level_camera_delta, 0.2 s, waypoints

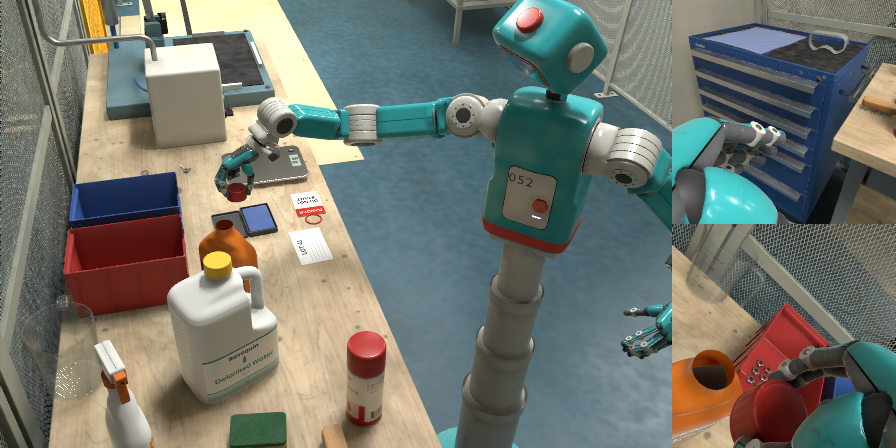R -190 728 1086, -4 98 -21, -98 -8 -18, 32, tips 10 9 82, 15 50 83, 4 53 82, -7 28 37, -14 28 34. L 473 783 775, -77 57 29, 36 0 93, 63, tips 10 8 81, 14 -70 82, 3 -70 83, -8 -70 80, -19 -69 68. Camera 988, 0 60 80, 100 0 0

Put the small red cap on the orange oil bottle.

R495505486507501505485t501515498i500494499m500492498r500500500l500500500 L500500500t500500500i500500500m500500500l500500500
